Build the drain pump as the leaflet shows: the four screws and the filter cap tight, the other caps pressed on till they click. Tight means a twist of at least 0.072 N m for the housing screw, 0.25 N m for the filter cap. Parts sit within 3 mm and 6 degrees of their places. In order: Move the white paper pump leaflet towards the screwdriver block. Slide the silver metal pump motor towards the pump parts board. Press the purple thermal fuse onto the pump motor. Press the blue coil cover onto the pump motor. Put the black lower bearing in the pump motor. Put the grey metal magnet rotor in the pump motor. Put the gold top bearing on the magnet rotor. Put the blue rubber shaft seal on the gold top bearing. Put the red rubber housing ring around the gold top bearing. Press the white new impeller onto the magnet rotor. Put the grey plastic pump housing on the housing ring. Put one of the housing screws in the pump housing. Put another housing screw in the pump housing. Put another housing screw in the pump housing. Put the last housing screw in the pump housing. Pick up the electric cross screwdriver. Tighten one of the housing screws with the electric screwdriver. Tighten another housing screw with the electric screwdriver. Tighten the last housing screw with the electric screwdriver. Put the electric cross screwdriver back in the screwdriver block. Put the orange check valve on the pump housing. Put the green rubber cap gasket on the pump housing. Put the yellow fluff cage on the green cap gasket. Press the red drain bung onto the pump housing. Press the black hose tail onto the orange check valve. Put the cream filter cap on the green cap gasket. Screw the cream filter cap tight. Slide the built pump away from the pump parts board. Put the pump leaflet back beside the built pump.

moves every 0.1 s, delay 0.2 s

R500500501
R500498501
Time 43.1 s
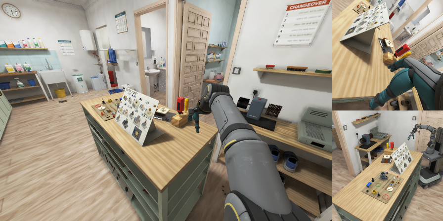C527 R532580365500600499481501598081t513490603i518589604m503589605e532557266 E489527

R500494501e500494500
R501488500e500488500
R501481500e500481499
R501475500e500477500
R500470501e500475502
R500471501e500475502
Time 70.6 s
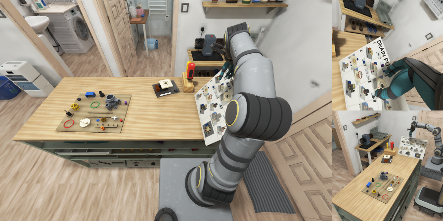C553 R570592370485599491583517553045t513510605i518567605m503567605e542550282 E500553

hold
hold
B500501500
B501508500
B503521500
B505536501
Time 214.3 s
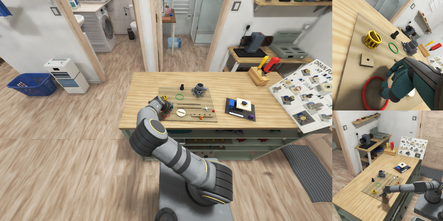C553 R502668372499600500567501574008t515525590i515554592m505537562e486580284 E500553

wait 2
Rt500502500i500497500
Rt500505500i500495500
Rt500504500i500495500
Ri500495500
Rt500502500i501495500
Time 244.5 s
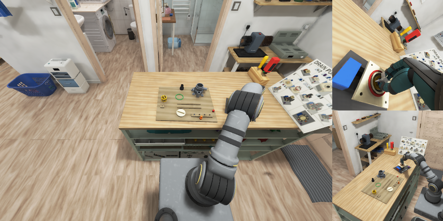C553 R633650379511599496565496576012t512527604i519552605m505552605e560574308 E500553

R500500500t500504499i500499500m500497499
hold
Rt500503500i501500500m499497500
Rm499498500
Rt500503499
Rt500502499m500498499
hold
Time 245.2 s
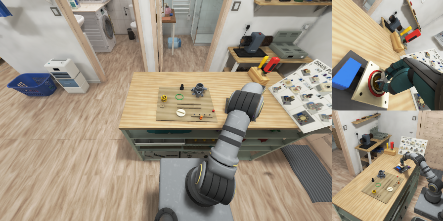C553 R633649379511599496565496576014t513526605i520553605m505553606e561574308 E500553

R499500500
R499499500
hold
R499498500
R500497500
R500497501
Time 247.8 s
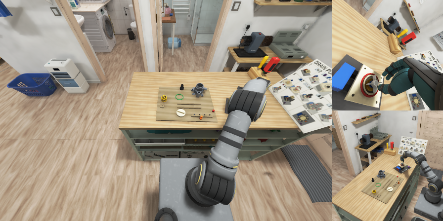C553 R633641379511599496565496576020t512523605i521556605m506556605e559571306 E500553

R493494503t500498500i499502500m499502500
R484488507500501500500t500492500i499508500m499508500
R469486514500502501500t500487500i500513500m500513500
R457489519501503502500t500483500i500516500m500516500
R449493524501505503500t500484500i500515500m500516500
R445496525501506503500
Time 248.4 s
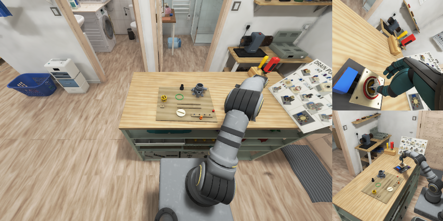C553 R628638381510599496566496575035t512516605i520563605m505563605e556569307 E500553

R444499525501507503500
R443500524501506502500
R443501525501505502500
R443501525501505503500
R444501525501505503500
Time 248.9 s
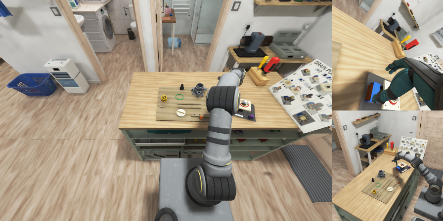C553 R604636391506600497572498569066t512500605i520578605m505579605e541570310 E500553

R445501524501505503500
R445503524502506503500e474518509
R447505523502507504500
R452506521501506503500
R460508518
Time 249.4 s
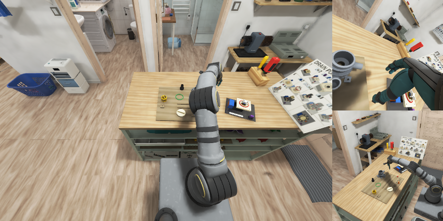C553 R578637402501600499578500563066t512500605i520578605m505579605e529575314 E500553

R470511513
R478513508
R488510504
hold
hold
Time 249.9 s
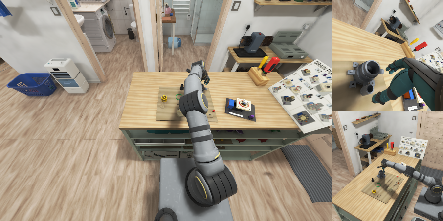C553 R561641410499600499581501559066t512500605i520578605m505579605e523583317 E500553

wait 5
R501499500
hold
hold
hold
R502499504500496500500
R504499509500492500500
R507499515501487500500
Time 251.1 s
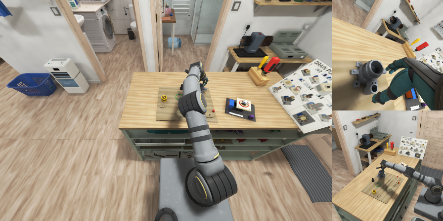C553 R560642410499600499581501559066t512500605i520578605m505579605e523584317 E500553

R507499520501484501500
R508499521500482501500
R508500521500482500500
R507499517501484500500
R505499513501488500500
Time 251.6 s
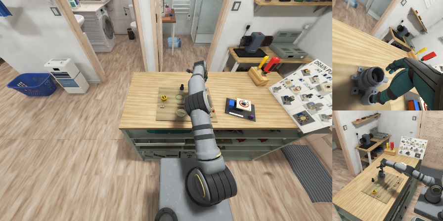C553 R562642417499600499568502573066t512500605i520578605m505579605e530587320 E500553

R503499508
R502500503500497500500
hold
R500499500
hold
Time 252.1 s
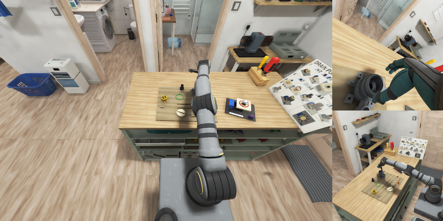C553 R564642422499600499555501583066t512500605i520578605m505579605e536591322 E500553

hold
R500508500
R500515499
R500519499500500501500
R500518499
R501516500
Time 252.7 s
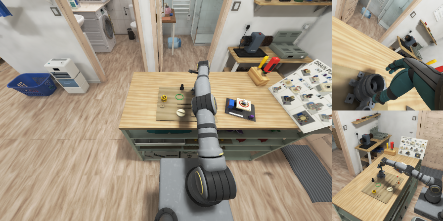C553 R564643422499600499555501584066t512500605i520578605m505579605e536592322 E500553

R501513500
R501508500
R501504499
hold
hold
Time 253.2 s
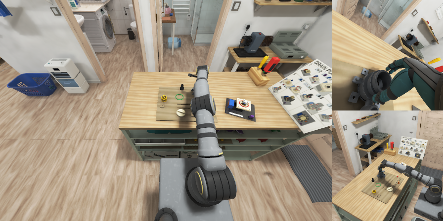C553 R564651422498600499555501584066t512500605i520578605m505579605e536593323 E500553

hold
Rt500503500i500495500m500495500
hold
Rt500503500i500495500m500495500
Rt500503500i500495500m500495500
Rt500503500i500495500m500495500
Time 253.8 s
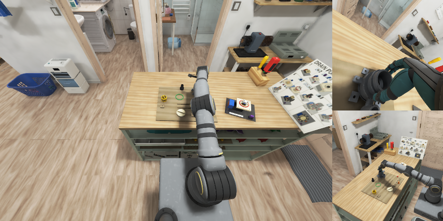C553 R564651422498600499555501584059t512502605i520574605m505575605e536593323 E500553

Rt500503500i500495500m500495500
Rt500503500i500495500m500495500
Rt500503500i500495500m500495500
Rt500504500i500498500m500498499
Rt501516499i500494499m500493498
Rt502527496i499489498m500488497
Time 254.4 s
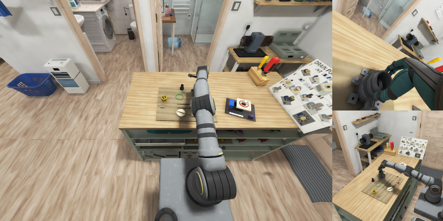C553 R564651422498600499555501584050t512505605i520567605m505569606e536593323 E500553

Rt502530495i499487498m500486496
Rt502530494i499486498m500484496
Rt502530494m500483496
R500499500
R500498500
R500495500
R500492500
R500488500
R500486499
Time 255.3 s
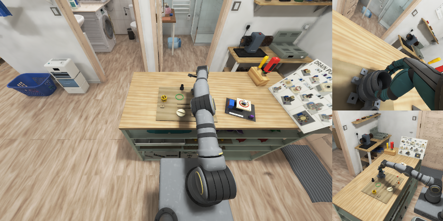C553 R564651422498600499555501584047t512508605i521566605m506569606e535593323 E500553

R501484499
R501483499
R501483500
R501484500
R501488500
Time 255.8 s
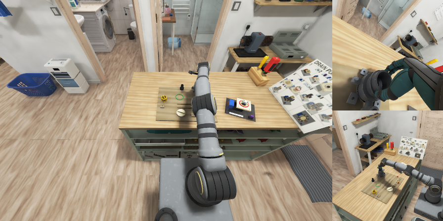C553 R564645422498600499555501584047t512508605i521566605m506569606e536591322 E500553

R500493499t504529494i498485497m499482495
hold
hold
hold
R501488500
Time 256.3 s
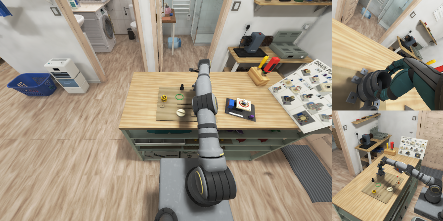C553 R564641422498600499555501584047t514508605i520566605m505569606e536590322 E500553

R501478499
R501471499
R500474499
R500482500
hold
